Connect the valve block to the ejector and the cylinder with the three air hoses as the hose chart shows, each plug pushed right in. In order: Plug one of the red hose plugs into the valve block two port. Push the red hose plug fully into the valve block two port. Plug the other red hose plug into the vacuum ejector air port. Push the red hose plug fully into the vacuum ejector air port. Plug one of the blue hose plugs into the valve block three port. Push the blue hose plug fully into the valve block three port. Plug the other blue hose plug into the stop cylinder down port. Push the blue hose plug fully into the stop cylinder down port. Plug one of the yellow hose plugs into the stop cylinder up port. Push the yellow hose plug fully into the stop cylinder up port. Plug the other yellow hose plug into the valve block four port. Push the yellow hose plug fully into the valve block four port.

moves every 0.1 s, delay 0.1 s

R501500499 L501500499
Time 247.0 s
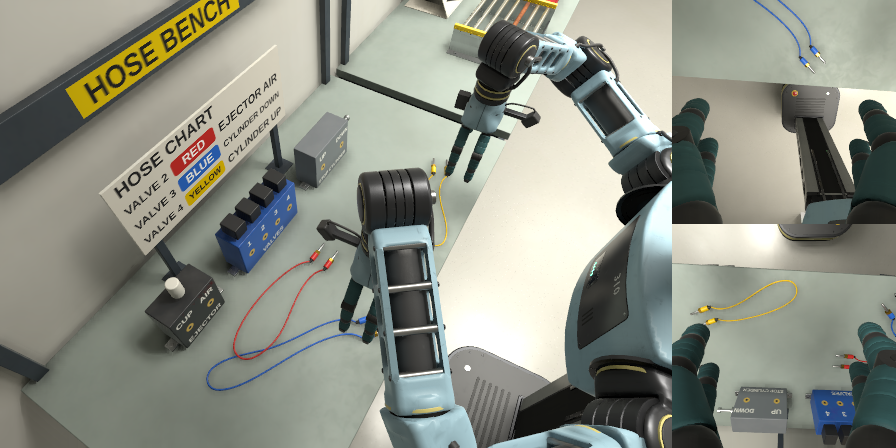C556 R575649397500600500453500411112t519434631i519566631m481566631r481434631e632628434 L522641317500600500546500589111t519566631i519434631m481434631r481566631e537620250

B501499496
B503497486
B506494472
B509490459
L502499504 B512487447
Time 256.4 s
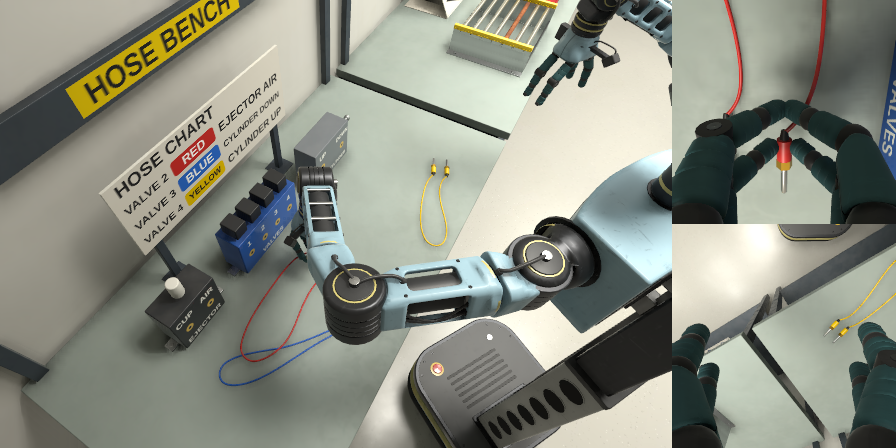C556 R633649447500600500412500452112t519434631i519566631m481566631r481434631e702628447 L492714377490599486417500555000t519506630i519495630m481488630r481513630e515642312

hold
hold
hold
hold
hold
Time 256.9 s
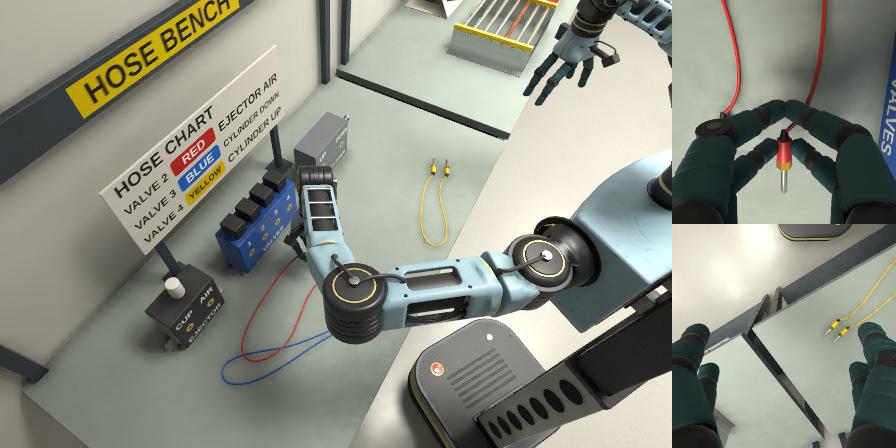C556 R633649447500600500412500452112t519434631i519566631m481566631r481434631e702628447 L492714377490598485417500555000t519506630i519495630m481488630r481513630e515642312

hold
hold
hold
hold
hold
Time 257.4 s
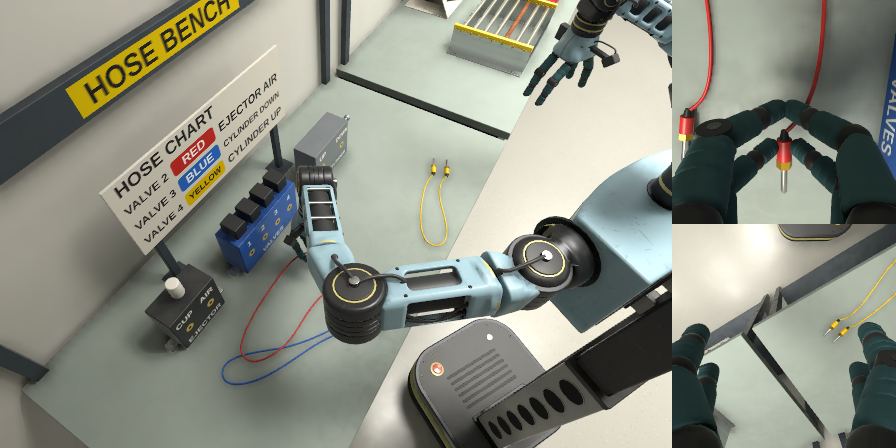C556 R633649447500600500412500452112t519434631i519566631m481566631r481434631e702628447 L492714377490598485417500555000t519506630i519495630m481488630r481513630e515642312

hold
hold
hold
hold
L501496499500496501500
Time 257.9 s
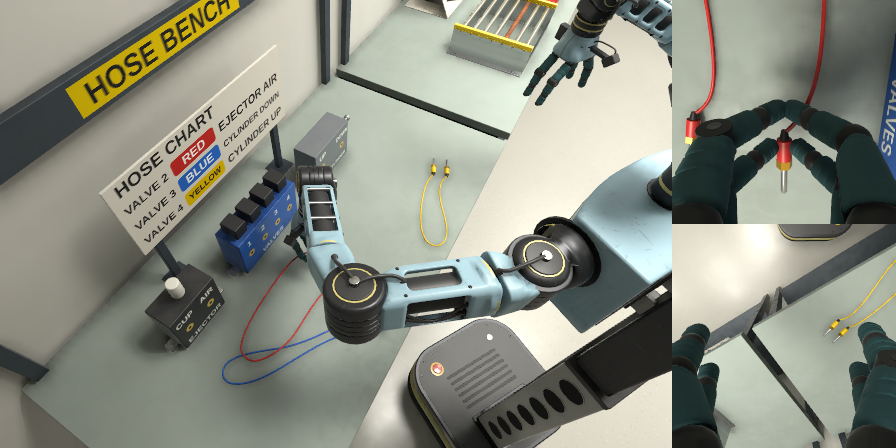C556 R633649447500600500412500452112t519434631i519566631m481566631r481434631e702628447 L492714377490598485417500555000t519506630i519495630m481488630r481513630e515642312

L501493498500491501500
L501491497500485500500
L500492496500479500500
L499493496500474500500
L498494496500470500500
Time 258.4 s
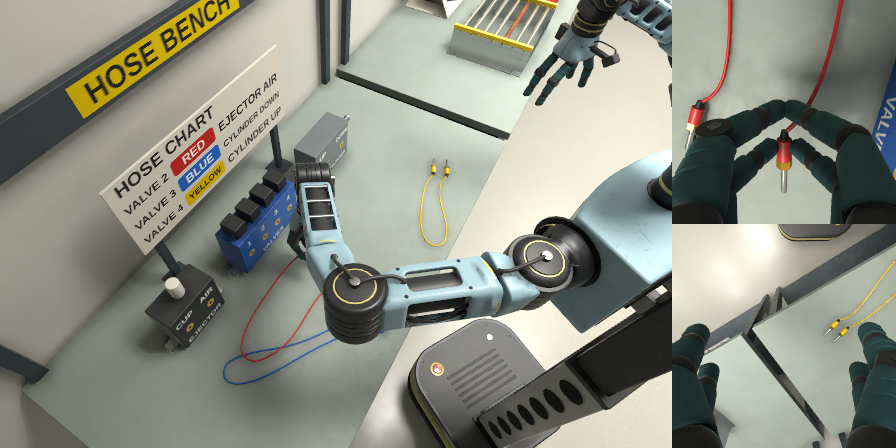C556 R633649447500600500412500452112t519434631i519566631m481566631r481434631e702628447 L492711376494598484406500534000t519506630i519495630m481488630r481513630e515642312

L498495496500467500500
L497496496500466500500
L497497496500466500500
L497497496500467500500
L497498497500467500500
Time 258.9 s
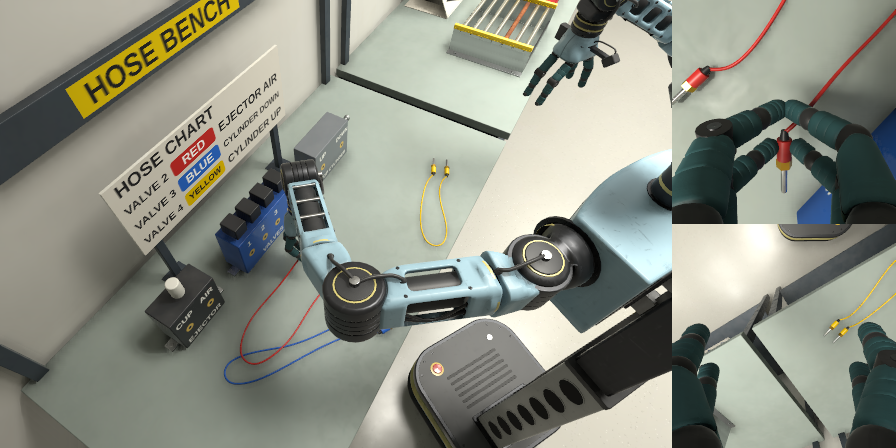C556 R633649447500600500412500452112t519434631i519566631m481566631r481434631e702628447 L490709374503598483401500483000t519506630i519495630m481488630r481513630e515642313

L496498498500466501500
L496499499500466500500e499498503
L495499499500467500500e498498503
L494499500500468500500e498498504
L493500501500469501500e499500503
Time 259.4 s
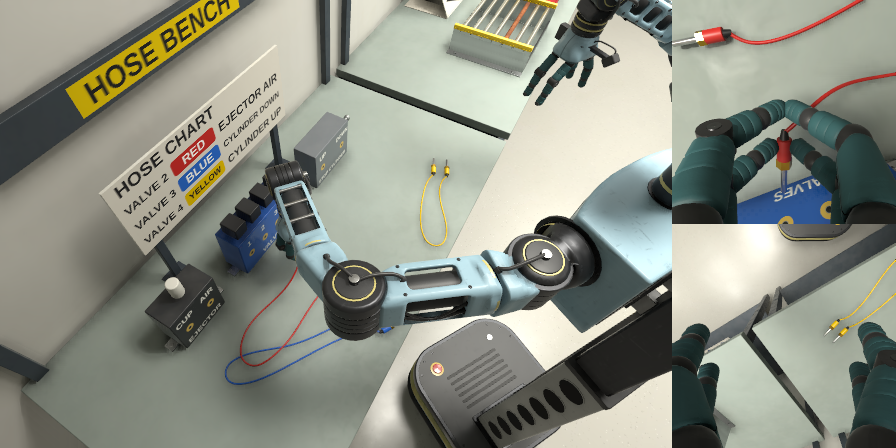C556 R633649447500600500412500452112t519434631i519566631m481566631r481434631e702628447 L488709374511598486422500437000t519506630i519495630m481488630r481513630e515642313

L493501502500473501500e499500505
L494502503500478500500
L495502503500485500500
L496502503500490500500
hold
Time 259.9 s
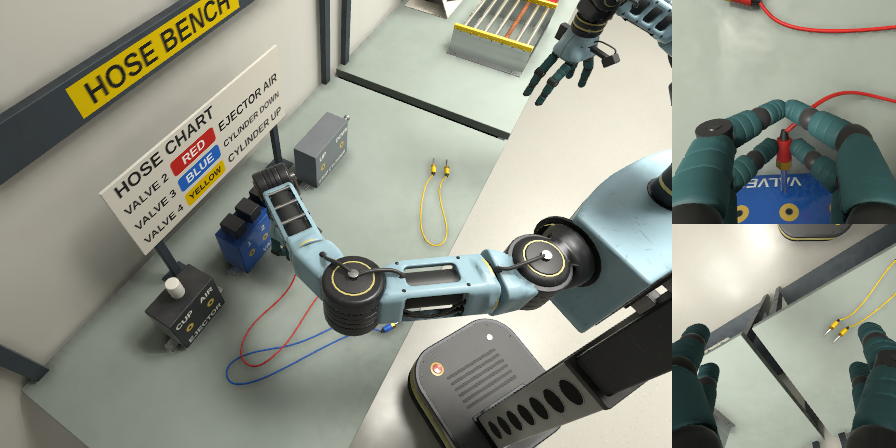C556 R633649447500600500412500452112t519434631i519566631m481566631r481434631e702628447 L485710376515598490446499416000t519506630i519495630m481488630r481513630e514642315

hold
hold
hold
hold
hold
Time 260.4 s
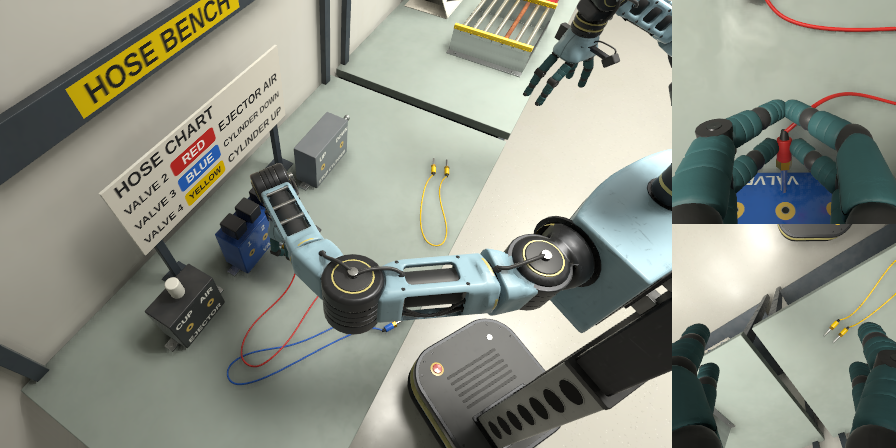C556 R633649447500600500412500452112t519434631i519566631m481566631r481434631e702628447 L485710376515598490447499415000t519506630i519495630m481488630r481513630e514642316

hold
hold
hold
hold
hold
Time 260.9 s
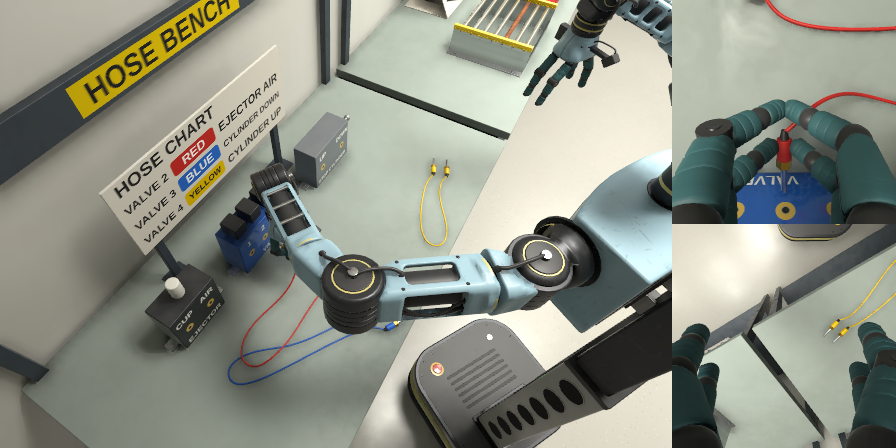C556 R633649447500600500412500452112t519434631i519566631m481566631r481434631e702628447 L485710376515598490447499415000t519506630i519495630m481488630r481513630e514642316

hold
L500499500
L495498502501499501500t500493497i500512494m500512495r500488495
L491497504r500487495
L490497505502500501500
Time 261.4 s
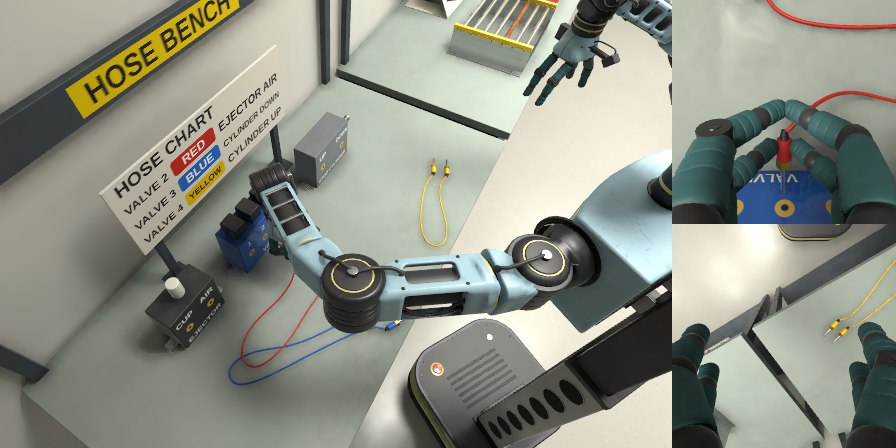C556 R633649447500600500412500452112t519434631i519566631m481566631r481434631e702628447 L483710376514599491448500415000t519506630i519495630m481488630r481513630e514642317

L492498505501500501500
L494498504
L494499504
L494499503
L494499503
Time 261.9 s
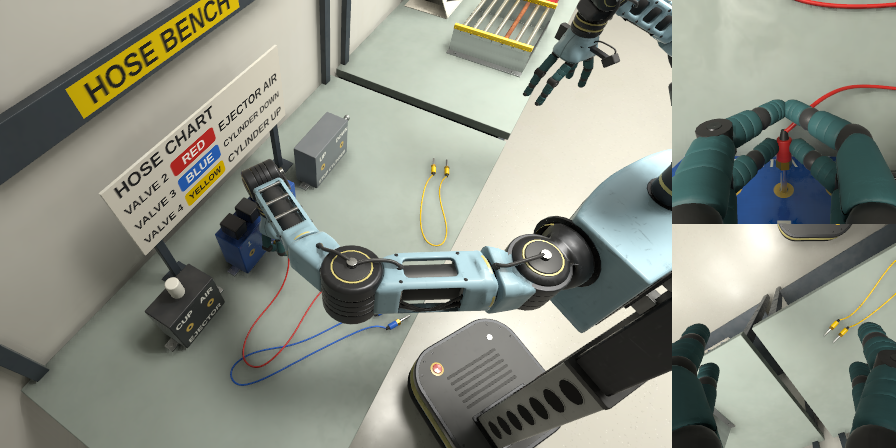C556 R633649447500600500412500452112t519434631i519566631m481566631r481434631e702628447 L479710379514599492448500415000t519506630i519495630m481488630r481512630e514642320

hold
hold
hold
hold
hold
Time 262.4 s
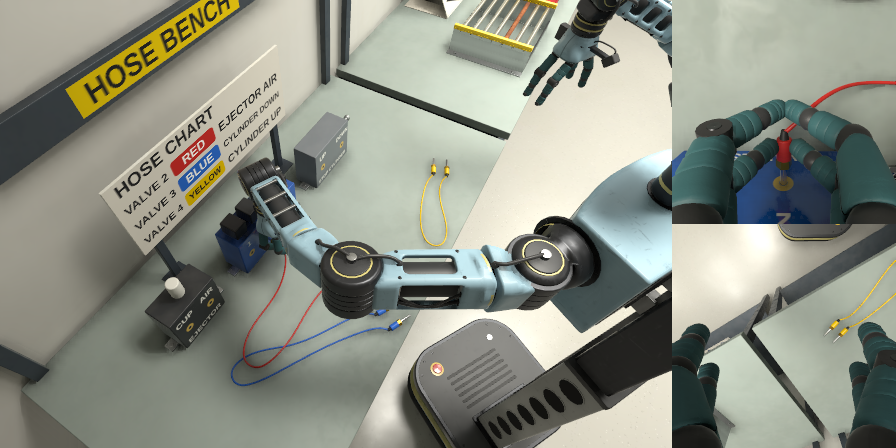C556 R633649447500600500412500452112t519434631i519566631m481566631r481434631e702628447 L478710379514599492448500415000t519506630i519495630m481488630r481512630e514642322

hold
hold
hold
hold
hold
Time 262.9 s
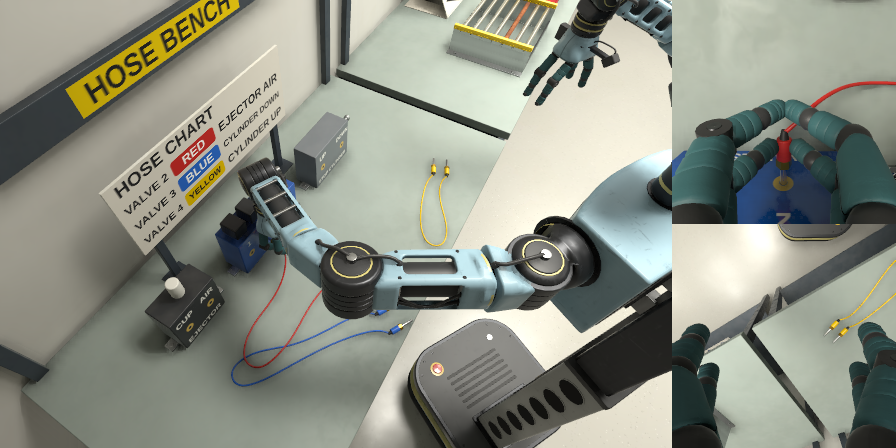C556 R633649447500600500412500452112t519434631i519566631m481566631r481434631e702628447 L478710379514599492448500415000t519506630i519495630m481488630r481512630e514642322

hold
hold
hold
hold
hold
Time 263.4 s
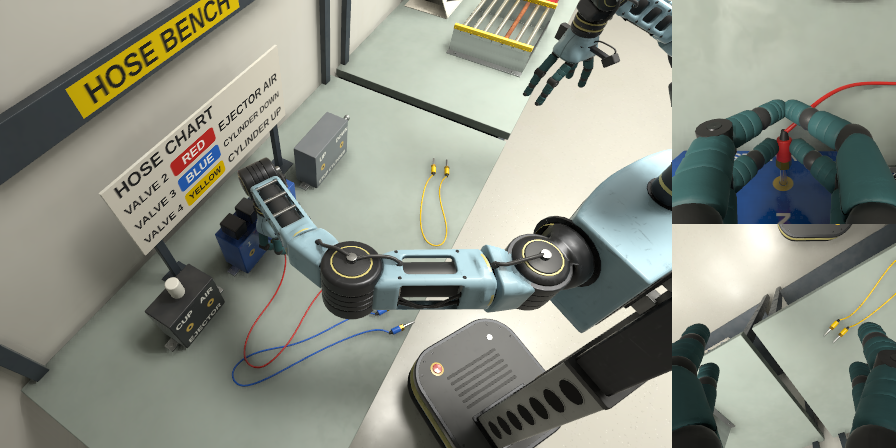C556 R633649447500600500412500452112t519434631i519566631m481566631r481434631e702628447 L478710379514599492448500415000t519506630i519495630m481488630r481512630e514642322

L500499501t500491496i500515492m500516493r500484493
L498499501501500501500t500485491i500524485m500525486r500475486
L497500502501500502500t500483490i500527482m500528484r500472484
L496500503502500503500t500483490
L497500503502500503500
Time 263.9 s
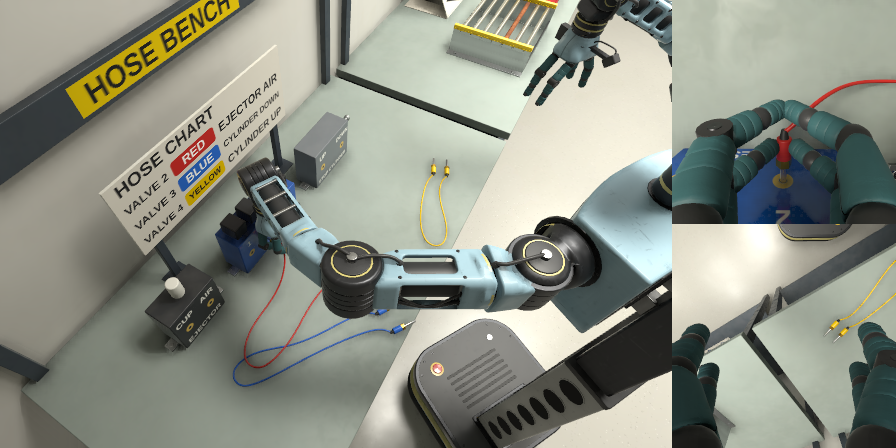C556 R633649447500600500412500452112t519434631i519566631m481566631r481434631e702628447 L477710380512599493448500415000t519505629i519495630m481489630r481512630e514642322

L498499502
Lt500490494i500518488m500520489r500480489
Lt500502499i500502497m500506497r500493497
L500499500500500501500t500510502i500489501m500496501r500504501
Lt500510502i500488502m500494501r500505501
